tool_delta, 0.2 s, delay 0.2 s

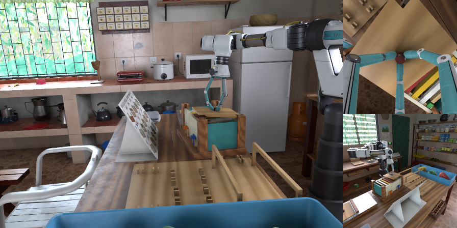R 197 293 1154, -12 99 -3, -37 -2 93, 16, tips 0 -14 199, 13 8 199, -12 7 198. Base. Camera 496, -1 26 97, 100 4 0

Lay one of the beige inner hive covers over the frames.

R499499506502492500485t500512496i485489493m516492494 B500500500
